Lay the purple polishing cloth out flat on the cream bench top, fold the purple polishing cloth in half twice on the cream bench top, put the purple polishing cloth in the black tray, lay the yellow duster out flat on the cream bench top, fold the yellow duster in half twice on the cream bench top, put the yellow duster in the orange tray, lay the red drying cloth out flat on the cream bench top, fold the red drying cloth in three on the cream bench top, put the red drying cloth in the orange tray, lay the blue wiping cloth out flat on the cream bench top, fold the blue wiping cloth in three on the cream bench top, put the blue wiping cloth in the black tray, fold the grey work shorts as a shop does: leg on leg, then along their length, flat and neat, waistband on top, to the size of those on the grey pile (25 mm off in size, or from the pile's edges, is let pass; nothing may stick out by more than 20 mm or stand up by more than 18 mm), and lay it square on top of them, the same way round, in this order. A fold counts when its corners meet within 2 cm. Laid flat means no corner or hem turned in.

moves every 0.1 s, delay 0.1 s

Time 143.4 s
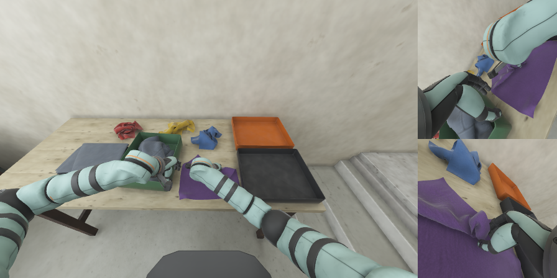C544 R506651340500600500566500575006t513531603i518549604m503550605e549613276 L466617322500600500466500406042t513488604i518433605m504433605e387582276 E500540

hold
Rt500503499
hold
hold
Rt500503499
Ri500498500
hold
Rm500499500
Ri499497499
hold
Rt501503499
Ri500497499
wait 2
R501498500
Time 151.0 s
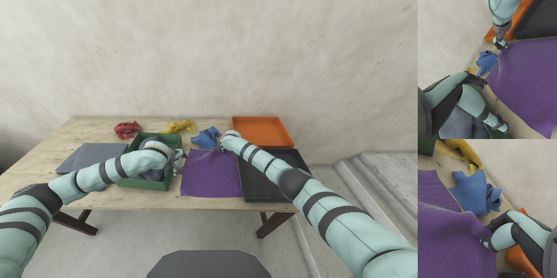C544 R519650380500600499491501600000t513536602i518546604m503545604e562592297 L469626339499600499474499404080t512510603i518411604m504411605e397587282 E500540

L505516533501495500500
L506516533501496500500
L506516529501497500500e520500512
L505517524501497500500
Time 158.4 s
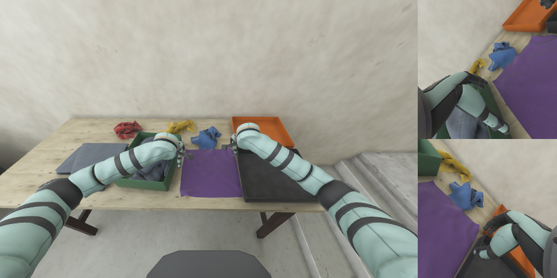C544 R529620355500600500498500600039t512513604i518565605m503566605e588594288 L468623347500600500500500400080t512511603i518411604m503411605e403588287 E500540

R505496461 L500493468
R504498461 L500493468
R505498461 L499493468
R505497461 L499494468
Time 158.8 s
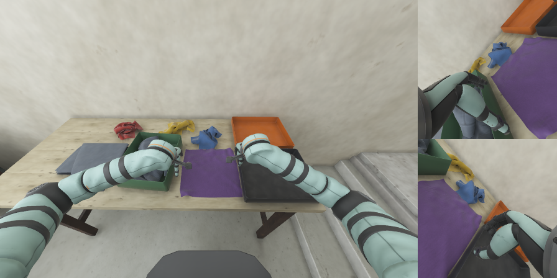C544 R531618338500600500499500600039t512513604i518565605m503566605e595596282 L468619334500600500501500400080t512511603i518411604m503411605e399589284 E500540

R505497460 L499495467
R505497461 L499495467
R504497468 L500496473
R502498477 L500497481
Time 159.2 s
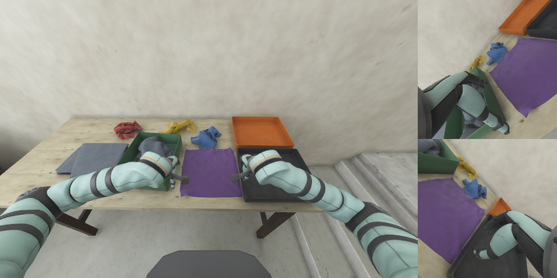C544 R534616321500600500499500600039t512513604i518565605m503566605e601599276 L468616320500600500501500400080t512511603i518411604m503411605e396589281 E500540

R501500488 L500499490
R500501496
L500503499500500500500
hold
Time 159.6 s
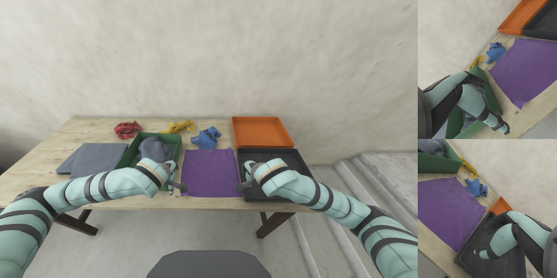C544 R534615315500600499499501600039t512513604i518565605m503566605e602599274 L468614315500600499501499400080t512511603i518411604m503411605e396589281 E500540

hold
R500502504500496500500
R500503511500492500500
R500505517500488500500
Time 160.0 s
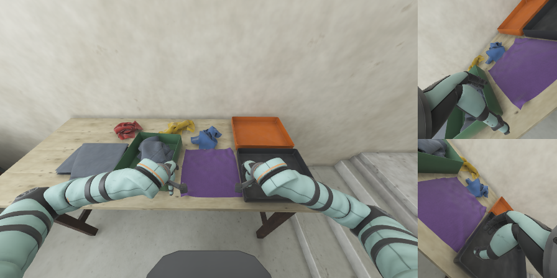C544 R534615316501600499496501600039t512513604i518565605m503566605e602599274 L468615315500600500501500400080t512511603i518411604m503411605e396589281 E500540

R501506522500484501500
R501506525500483501500
R501506525501483501500
R501506525501482501500
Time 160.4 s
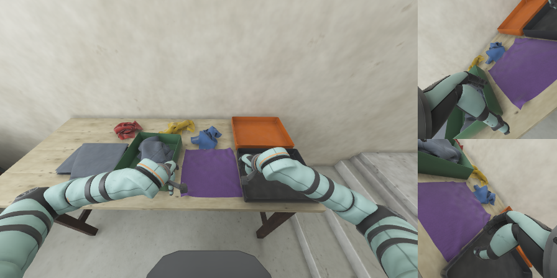C544 R534618326501600498475502597039t512513604i518565605m503566605e605596274 L468615315500600500501500400080t512511603i518411604m503411605e396589281 E500540

R501506525501482500500
R501507525501482500500
R501507525501483501500
R500506526501483501500
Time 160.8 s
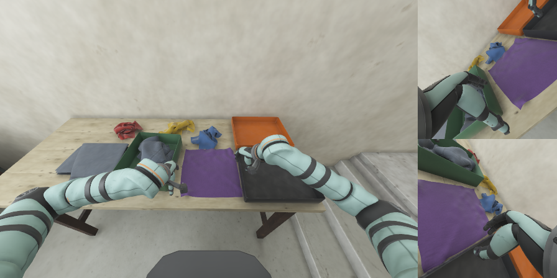C544 R535620337501600499449502586039t512513604i518565605m503566605e605594276 L468615315500600500501500400080t512511603i518411604m503411605e396589281 E500540

R499506526500482501500
R499507525500483500500
R500507524501483500500
R501506524501483500500
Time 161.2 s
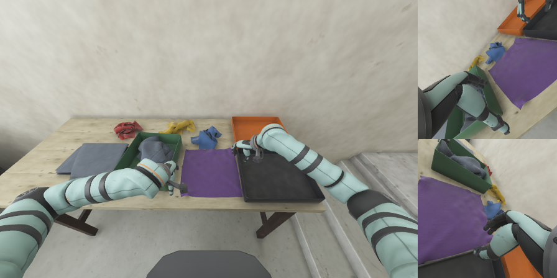C544 R535623349501600499428502570039t512513604i518565605m503566605e601591282 L468615315500600500501500400080t512511603i518411604m503411605e396589281 E500540

R501506524501483500500
R501507525501483500500
R501507525501483500500
R501506524501483500500
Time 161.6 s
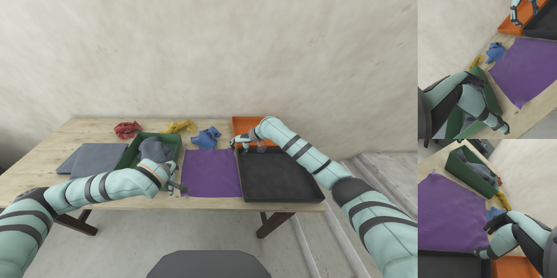C544 R535626360501600499412501548039t512513604i518565605m503566605e593589289 L468615315500600500501500400080t512511603i518411604m503411605e396589281 E500540

R501506524501483500500
R502506526501483500500
R501506524501484499500
R500504515501489499500 L499500499
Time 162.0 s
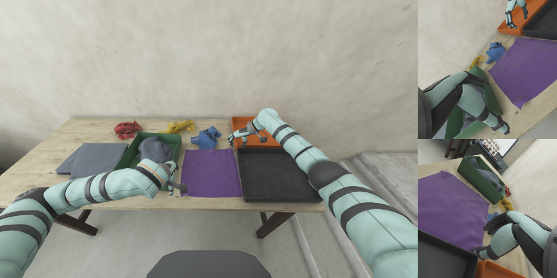C544 R535629372499600499403500523039t513513604i518565605m503566605e578582300 L468615315500600500501500400080t512511603i518411604m503411605e396589281 E500540

R500502506501494499500
hold
hold
R501500500
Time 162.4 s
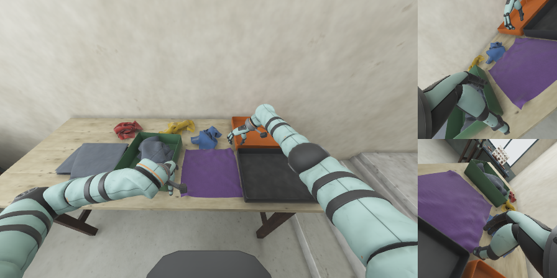C544 R535630376500600500401500512039t513513604i518565605m503566605e565573305 L468615314500600500501500400080t512511603i518411604m503411605e396589280 E500540

hold
hold
R499501500500504500500t500503500i500497500m500498500 L500501499
R499502500500509500500i500498500m500499500
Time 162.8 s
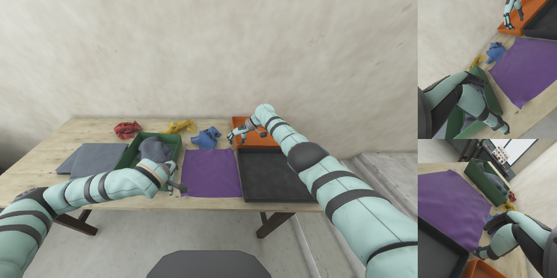C544 R535630376500600500401500513039t513513604i518565605m503566605e566574305 L468615314500600500501500400080t512511603i518411604m503411605e396589280 E500540

R499502500500514500500t501508499i500496500m500498500
R498502500500517500500t500501500i499500500m501500500
R497502501501518501500t500504500i500497500m500498500
R497502502501519501500t500498500i500501500
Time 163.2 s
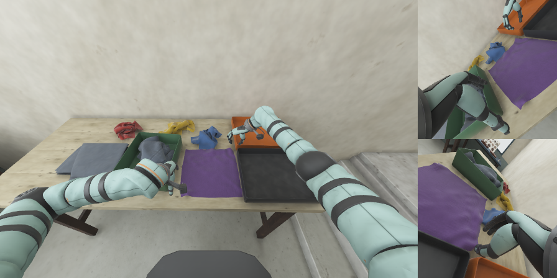C544 R535630377501600499405501532032t513518604i518562605m503564605e572580302 L468615314500600500501500400080t512511603i518411604m503411605e395589280 E500540

R498502502500519500500t500498500
R498502502500519500500
R498502502500519500500
R497502501500519500500
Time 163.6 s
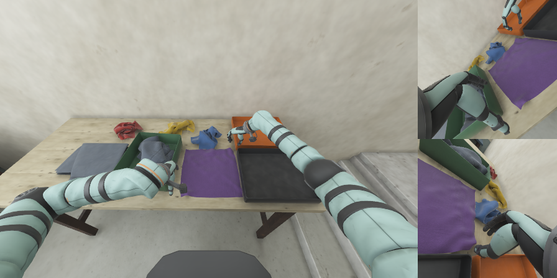C544 R534631378501600500418501558033t513517604i518562605m503562605e578584299 L468615315500600500501500400080t512511603i518411604m503411605e396589280 E500540

R497502501501519500500
R497502502501519500500
R498501502500519501500
R498501502500519500500
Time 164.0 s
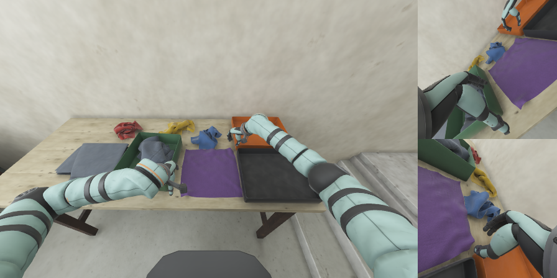C544 R532632379501600500439501579033t513517604i518563605m503562605e581585297 L468615315500600500501500400080t512511603i518411604m503411605e396589280 E500540

R498502502500519500500
R497502502501519500500
R497502501501520500500
R497503501500519500500
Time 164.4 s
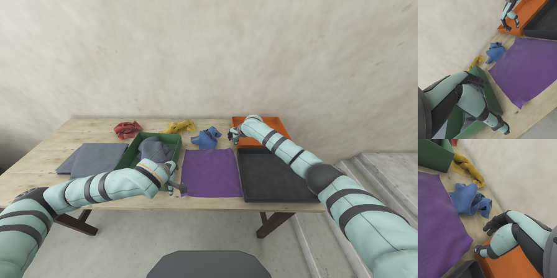C544 R531632381500600500465500593033t513517604i518563605m503562605e579586297 L468615315500600500501500400080t512511603i518411604m503411605e396589280 E500540

R498507501500519500500
R498510502500519500500
R498512502500519500500
R497513501500519499500
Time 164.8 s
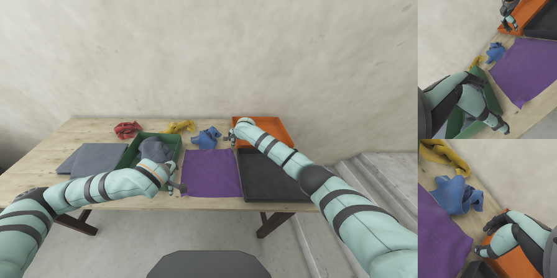C544 R530635382500600499494501600033t513517604i518563605m503562605e574588297 L468615315500600500501500400080t512511603i518411604m503411605e396589280 E500540

R497513501500519499500
R497513502501519500500
R498513502501516500500
R499512501500511499500
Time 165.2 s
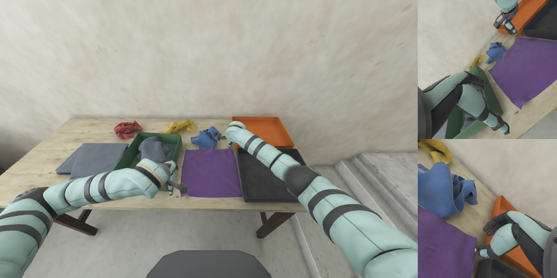C544 R529641383500600499523501597033t513516604i518563605m503562605e565590298 L468615315500600500501500400080t512511603i518411604m503411605e396589280 E500540

R500511500500506499500
R501511499
R501512499
R501512499
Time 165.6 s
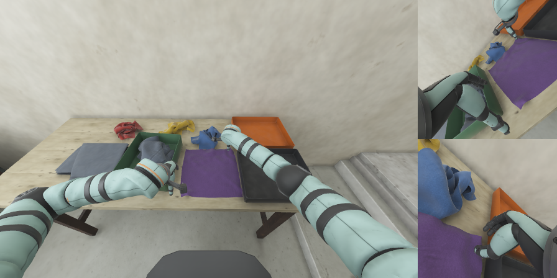C544 R529646383500600499534501594033t513516604i518563605m503562605e560590298 L468615315500600500501500400080t512511603i518411604m503411605e396589280 E500540

R501510499
R500510499
R500508499
R501506499
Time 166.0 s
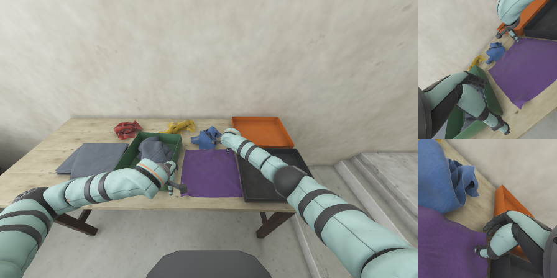C544 R529651383501600499533500594033t513516604i518563605m503562605e557590298 L468615315500600500501500400080t512511603i518411604m503411605e396589280 E500540

R501504499
hold
hold
Rt500502500i500498500m500498500
Rt500508500i500492500m500492500
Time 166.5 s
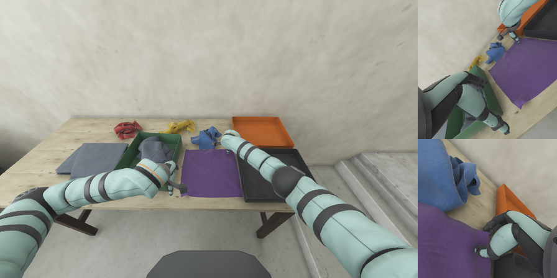C544 R529652383501600499533500594033t513517604i518563605m503562605e556590298 L468615315500600500501500400080t512511603i518411604m503411605e396589280 E500540

Rt500511500i500488500m500489500
Rt500511500i500489500m500489500
Rt500502500i500498500m500499500
Rt500506498i500496498m500498499
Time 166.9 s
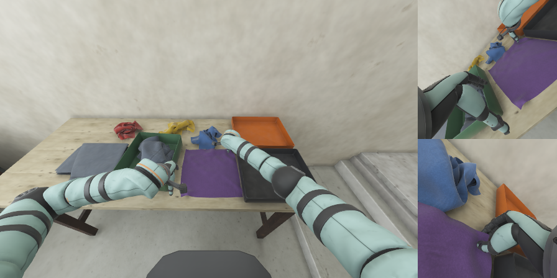C544 R529652383501600499533500594011t513527604i518551605m503551605e556590298 L468615315500600500501500400080t512511603i518411604m503411605e396589280 E500540

Rt501510497i499493498m501497499
hold
hold
Rm500498500
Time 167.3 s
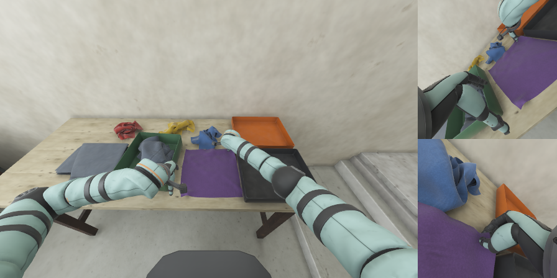C544 R529652383501600499533500594000t513535602i517545604m504548604e557590298 L468615315500600500501500400080t512511603i518411604m503411605e396589280 E500540

Rt500504499i500497499
Rm500498500
hold
Rt500504499i500497499m500498499
hold
Rt500503499
Rm500499500
hold
Rt500504499i500496499m500498500
Rm500498499
Rt500505498
Ri500495498m500498499
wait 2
R500498499
R499495498
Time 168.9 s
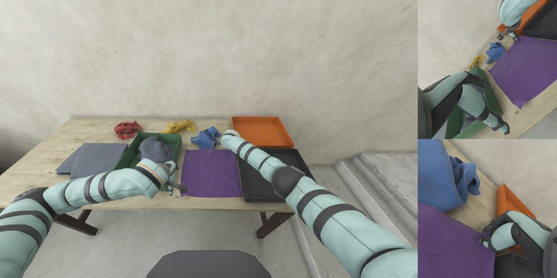C544 R529652383501600499533500594000t514535603i518544604m504547604e557590298 L468615315500600500501500400080t512511603i518411604m503411605e396589280 E500540

R498493498
R498491497500500501500
R498489497
R497489497e507497501
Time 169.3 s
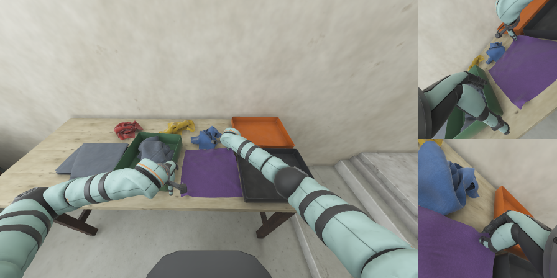C544 R528648382500600499533501594000t514535603i518544604m504547604e559591298 L468615315500600500501500400080t512511603i518411604m503411605e396589280 E500540

R496490496501501500500
R495490494500503500500
R493490490500506500500
R491489488500508500500
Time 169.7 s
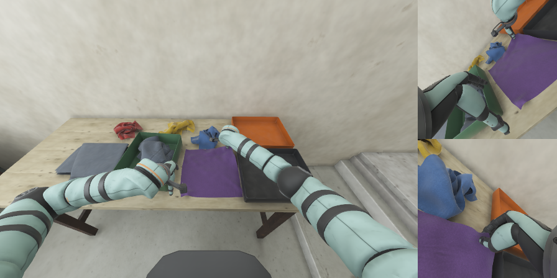C544 R526643380500600500536500593000t514535603i518544604m504547604e561590298 L468614314500600500501500400080t512511603i518411604m503411605e396589280 E500540

R490490488500508500500
R490490488500508500500
R489489488500509500500
R489489489500509500500
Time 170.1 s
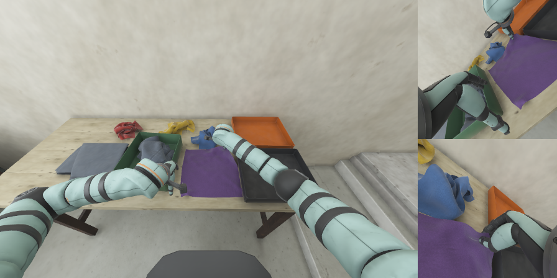C544 R522638375499600500548500588000t514535603i518544604m504547604e559592297 L468614315500600500501500400080t512511603i518411604m503411605e396589280 E500540

R492491491499507499500
R493493493499505500500
R497497496
hold
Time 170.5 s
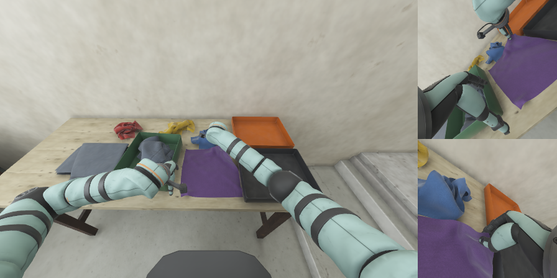C544 R518634372499600500556501583000t514535603i518544604m504547604e555593296 L468615315500600500501500400080t512511603i518411604m503411605e396589281 E500540

hold
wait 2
R497500495500501499500 L495499500500501500500
R494500492500502499500 L489497501500503500500
R491500488501503500500 L482495501500506500500
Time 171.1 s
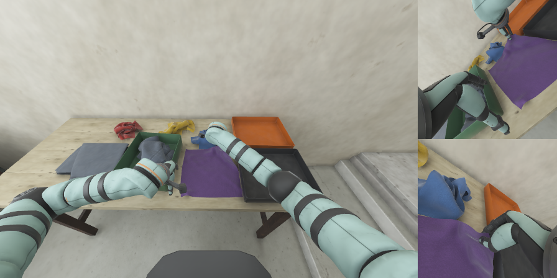C544 R517634371500600499557501582000t514535603i518544604m504547604e554593295 L467614315500600500500500400080t512511603i518411604m503411605e395588280 E500540

R488499485500504500500 L477493501500508500500
R487499483500504500500 L475493502500508500500
R487501483500503500500 L476494503501508500500
R487505484500503499500e491504495 L481496503501508500500
